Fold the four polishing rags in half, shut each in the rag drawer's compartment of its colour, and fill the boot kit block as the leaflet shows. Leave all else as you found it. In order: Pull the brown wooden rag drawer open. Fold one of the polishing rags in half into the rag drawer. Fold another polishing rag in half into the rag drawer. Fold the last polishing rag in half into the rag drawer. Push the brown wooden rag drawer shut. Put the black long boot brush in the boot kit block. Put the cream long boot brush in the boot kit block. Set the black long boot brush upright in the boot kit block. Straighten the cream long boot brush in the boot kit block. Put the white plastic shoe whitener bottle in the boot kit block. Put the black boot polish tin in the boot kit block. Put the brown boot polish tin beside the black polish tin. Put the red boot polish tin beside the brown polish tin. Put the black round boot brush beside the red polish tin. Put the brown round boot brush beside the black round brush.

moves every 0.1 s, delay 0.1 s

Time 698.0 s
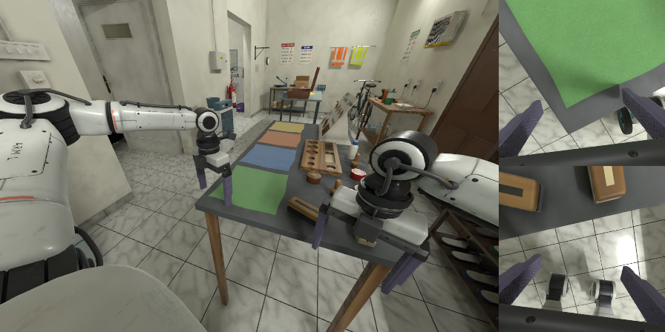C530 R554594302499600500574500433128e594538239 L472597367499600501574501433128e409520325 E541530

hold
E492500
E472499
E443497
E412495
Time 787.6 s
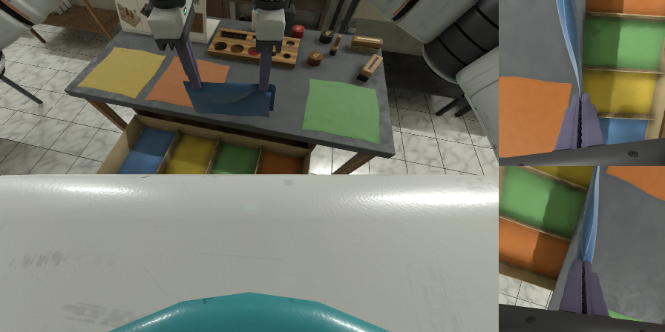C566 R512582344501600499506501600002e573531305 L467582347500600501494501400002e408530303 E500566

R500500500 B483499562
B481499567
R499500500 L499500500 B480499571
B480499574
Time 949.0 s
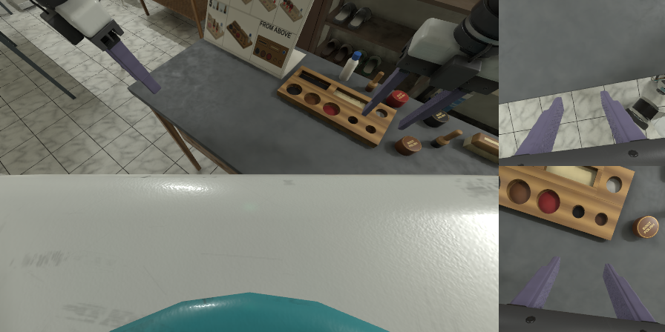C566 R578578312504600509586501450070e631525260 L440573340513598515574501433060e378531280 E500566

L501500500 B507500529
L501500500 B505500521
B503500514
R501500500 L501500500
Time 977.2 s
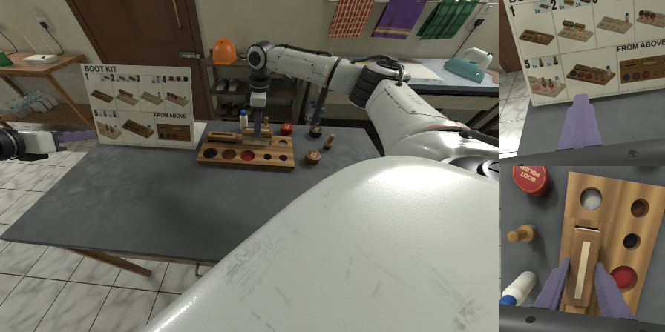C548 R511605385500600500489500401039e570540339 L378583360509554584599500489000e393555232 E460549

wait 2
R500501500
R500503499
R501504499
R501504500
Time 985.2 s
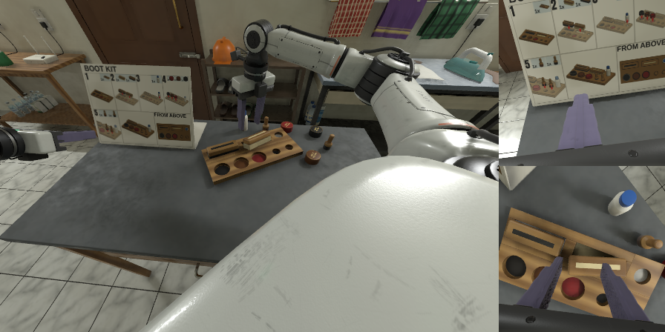C548 R501592380490599504578505562062e572536339 L378583360509554584599500489000e393555232 E460549

R491501495501485502500
R491501495501485501500
R491500495502485501497
R491500495502485502500
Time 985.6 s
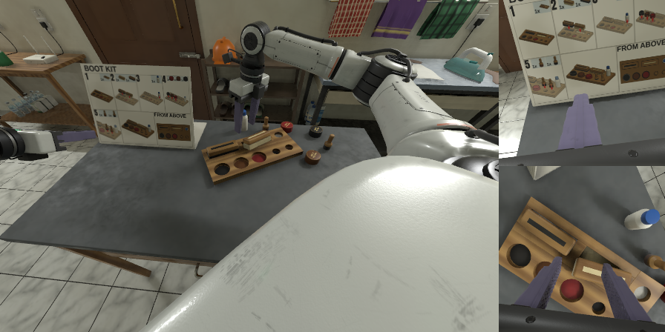C548 R498593378487599504562505579065e571537339 L378583360509554584599500489000e393554232 E460549

R491500495501485502500e500498500
R491501495501484501500
R490500495502485501500
R491501494502485502500
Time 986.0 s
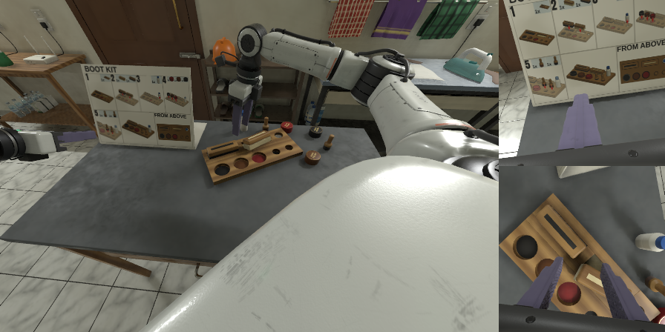C548 R493593376484599503541504591061e570537339 L378583360509554584599500489000e393555232 E460549

R491501494502485502500
R491501494501485501500
R490501494501485501500
R491502495502486502504
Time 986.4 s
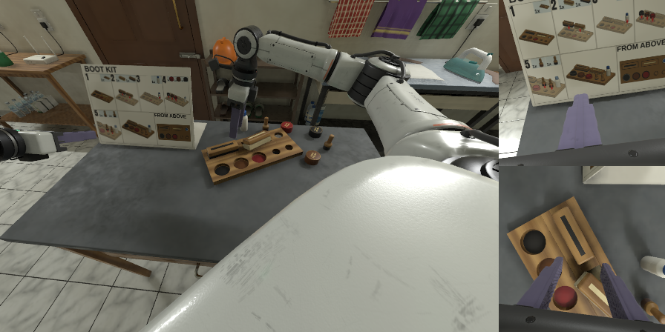C548 R489594373482598501519502598061e568538340 L378583360509554584599500489000e393555232 E460549

R492505496502487502500
R492510496501489501500
R491516496501491500500
R491522497501493500497
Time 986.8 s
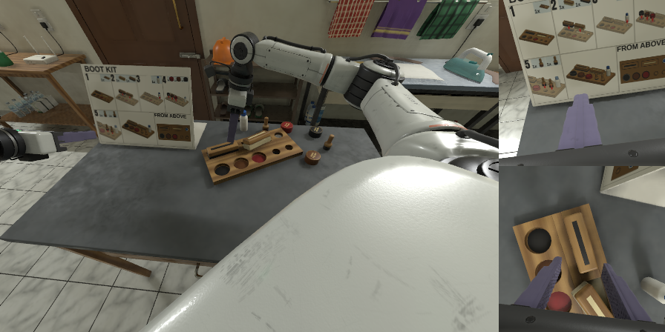C548 R485598371480598500501500600065e567540340 L378583360509554584599500489000e393555232 E460549

R493525498500496501500
R494526499500498501500e497506500
R495523500
R496519500
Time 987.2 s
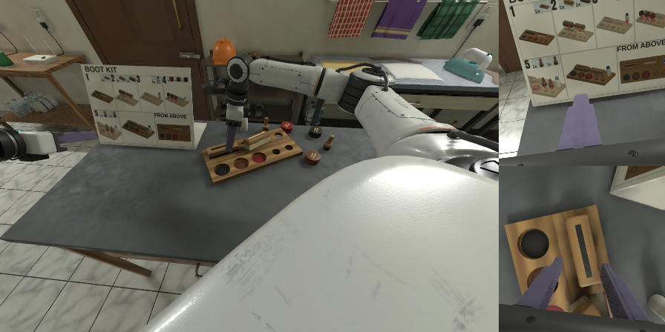C548 R482609371479598500497500600062e565544340 L378584360509554584599500489000e393555232 E460549

R497517499
R498519497
R499519496
hold
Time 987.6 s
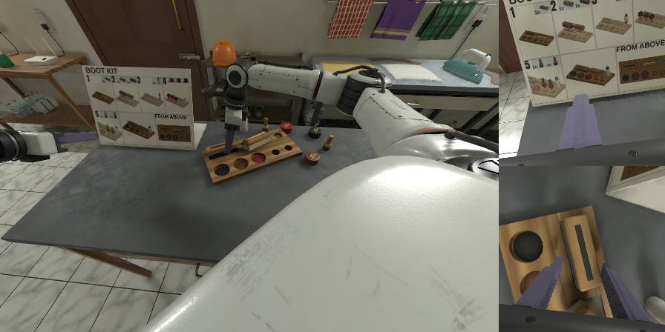C548 R481609373478598504498495600063e564544341 L378584360509553584599500489000e393555232 E460549

hold
R501517492
hold
hold
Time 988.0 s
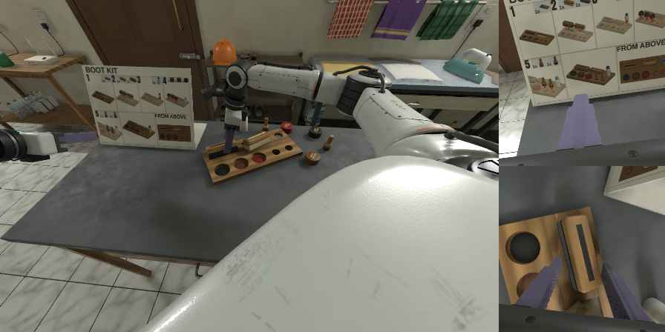C548 R481610374478597505498495600064e564544341 L378584360509554584599500489000e393555232 E460549

R502513491
R502509492
R502501493
R501493494
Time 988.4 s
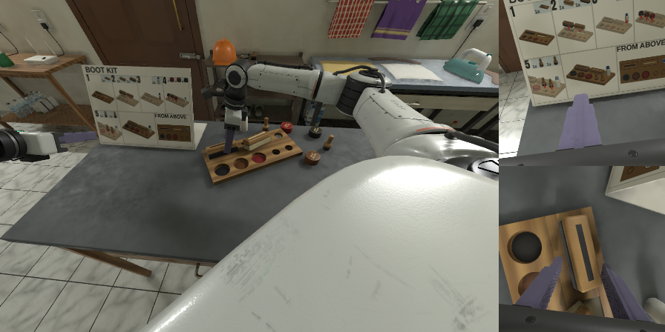C548 R482609372479598503497497600063e564544340 L378584360509554584599500489000e393555232 E460549

R502483497496500499500
R504475501498500499500
R508476503499498497500
R513480504499497496500
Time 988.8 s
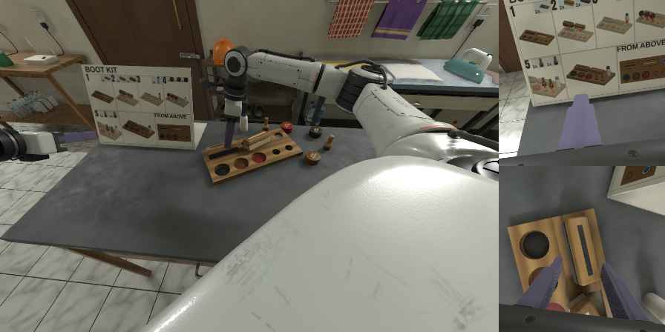C548 R484601372482598499496500600062e564541341 L378584360509554584599500489000e393555232 E460549

R518483504499496494500
R523485505499496493500
R525487505499495492500
R525488506499495492500
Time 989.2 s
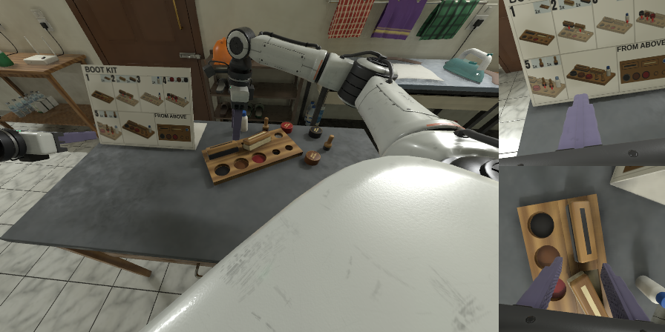C548 R493594374491600497489502599062e564538341 L378584360509554584599500489000e393555232 E460549

R522490505499496493500
R518491504499497494500
R514494503499497495500
R508496502500498497500
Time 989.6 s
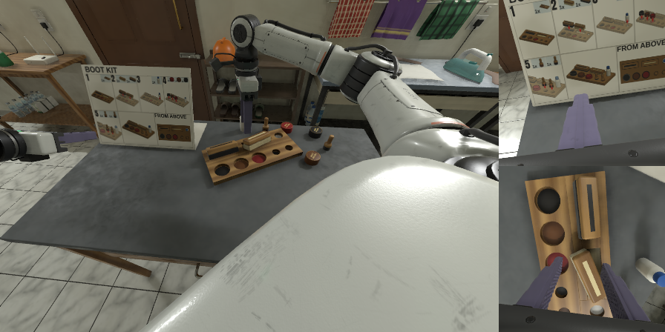C548 R501590376500600495484505599062e564535341 L378584360509554584599500489000e393555232 E460549

R504498501
hold
hold
hold
R496503499499499499500e493497501
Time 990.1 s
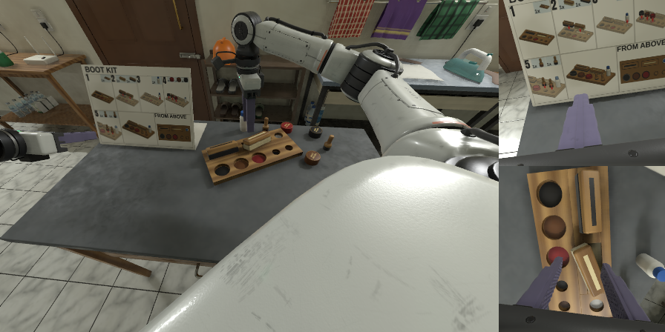C548 R502589376501600495484505598062e564535341 L378584360509554584599500489000e393555232 E460549

R491505499497498499503
R484508498495496499500
R478512497494495498497
R475515497493494498500
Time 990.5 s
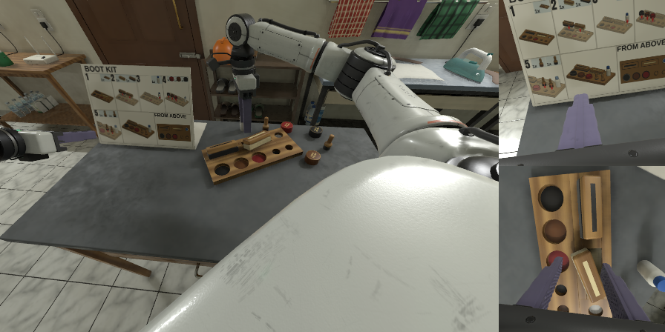C548 R497591375503599489479511597065e555535342 L378583360509554584599500489000e393555232 E460549

R474516497493493498492
R474515497493493497500
R474514498493493497500
R475513499494494498500
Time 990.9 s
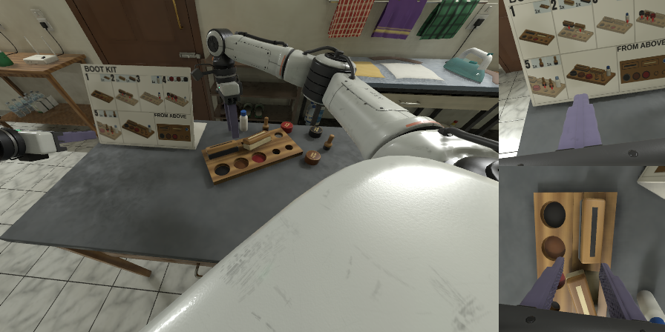C548 R486598374509597478470524592057e534537341 L378583360509554584599500489000e393555232 E460549

R477512499495495498500
R482510499496496499500
R489506498498497499503
R496502500e472499484
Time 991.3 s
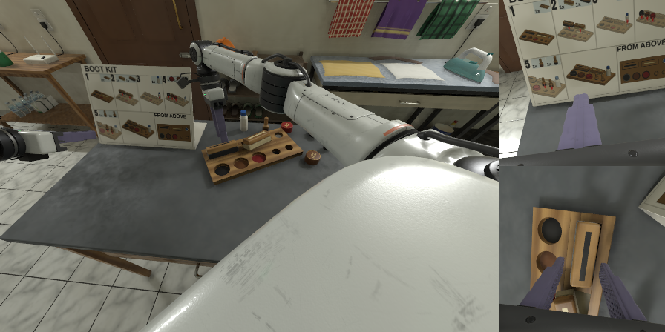C548 R477603373513595470464532588057e512538332 L378583360509554584599500489000e393555232 E460549

R499500501e487499492
R500500501500500500500e497499498
R500500501500500500495e500499500
hold
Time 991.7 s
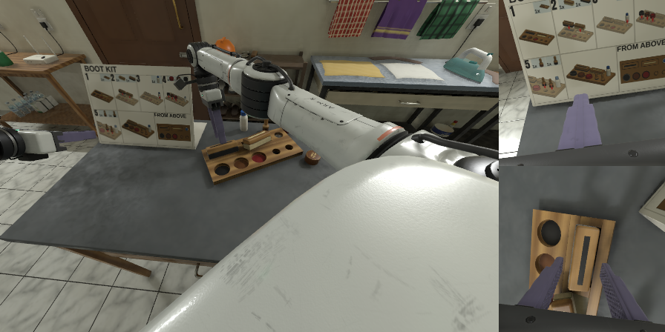C548 R476603373513595470463532587060e508537330 L378583360509554584599500489000e393555232 E460549

hold
R500500500500500500506
R500500500
hold
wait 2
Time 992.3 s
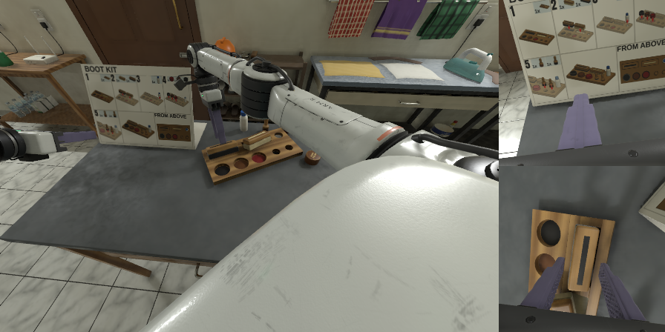C548 R476603373513595471463532587056e508537330 L378583360509554584599500489000e393555232 E460549

R500501500
R500504499e506503504
R500506499e510504506
R500506499e511504507
R500505498
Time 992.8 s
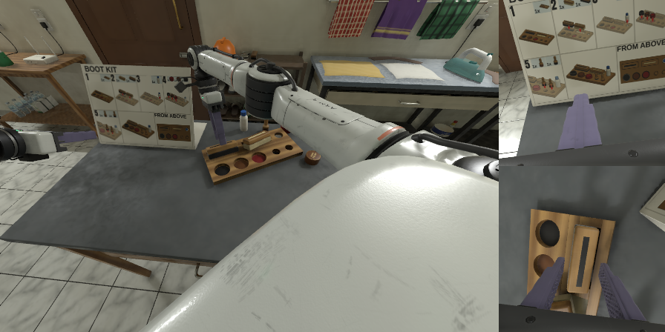C548 R476605373513595471463532587056e512539332 L378583360509554584599500489000e393555232 E460549

R500505498
R500505499
R500505498
R501505498
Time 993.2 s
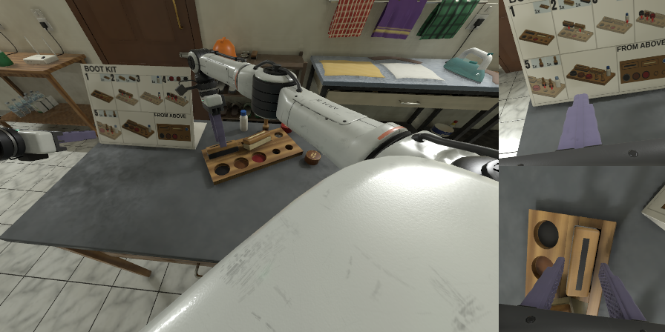C548 R476607372513595471463532587056e515540334 L378583360509554584599500489000e393555232 E460549

R501506499
R501506498
R501505498
R501504499
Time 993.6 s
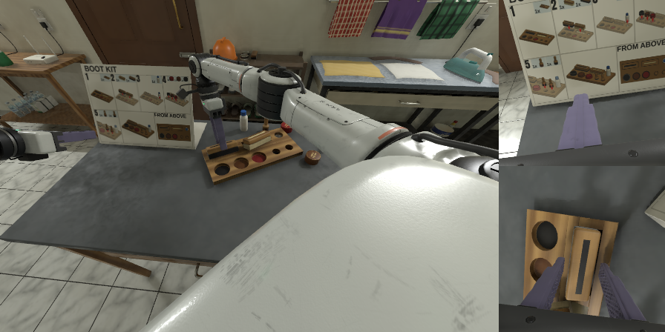C548 R477609371513595471463532587056e517542335 L378583360509554584599500489000e393555232 E460549

hold
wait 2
R500500500500500500460
R500500500500500500460
R500500500500500500460
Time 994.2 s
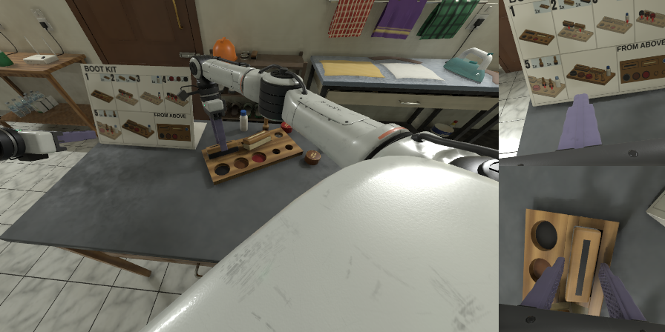C548 R477610371513595471463532587050e518542335 L378583360509554584599500489000e393555232 E460549

R500500500500500500460
R500500500500500500490
R500500500500500500490
R500500500500500500490
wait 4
R500500500502500501500
R500499500504500502500
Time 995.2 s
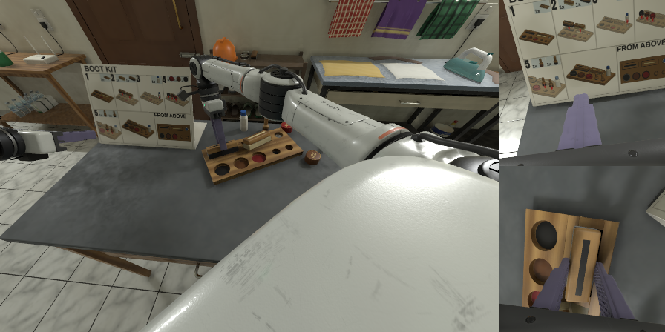C548 R477610371513595471463532587040e520542336 L378583360509554584599500489000e393555232 E460549

R500499500506500503500
R500498499508500504500
R501497499510500505500
R501497499510500505500
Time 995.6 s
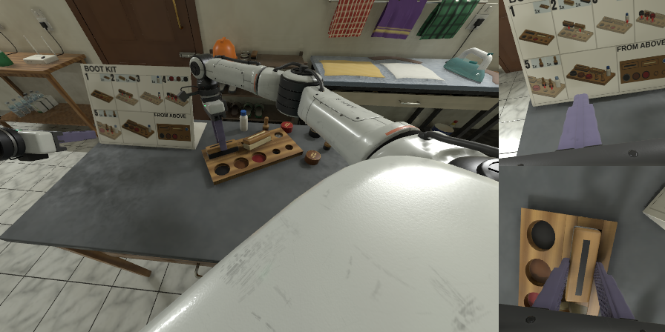C548 R477609371509598483462519590040e534542340 L378583360509554584599500489000e393555232 E460549

R500497499509499505500e526496505
R500497499509499505500
R500497499507500504500
R500498499504500502500
